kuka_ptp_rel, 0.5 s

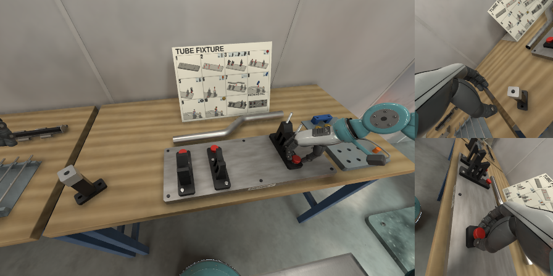R joints 69 91 -75 118 106 -46 -39, 393 -351 914, 0 -1 -100, 57 82 -1, 23, tips 13 27 124, 21 67 126, 4 64 125. L joints 143 93 -108 131 88 -79 30, 396 360 1098, 0 0 -100, -98 17 0, 47, tips 15 -16 125, 24 -77 126, 6 -78 125. Torso joints 284. Base. Camera 154 -13 1337, 66 -11 -75, -17 -99 0

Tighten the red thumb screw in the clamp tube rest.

R: PTP_REL {A1 5.74, A2 -17.39, A3 0.54, A4 -20.17, A5 11.10, A6 -36.86, A7 -49.41}
R: GRIP(31.5)
R: SET_thumb({thumb_x 1.5, thumb_y -2.0, thumb_z 0.1})
R: SET_index({index_x 0.1, index_y 1.7, index_z -0.3})
R: SET_middle({middle_x -0.1, middle_y 4.4, middle_z 0.0})
L: PTP_REL {A1 -0.10, A2 0.14, A3 -0.10, A4 0.05, A5 -0.12, A6 0.12, A7 -0.08}
L: GRIP(47.3)
SET_torso({t1 0.9})
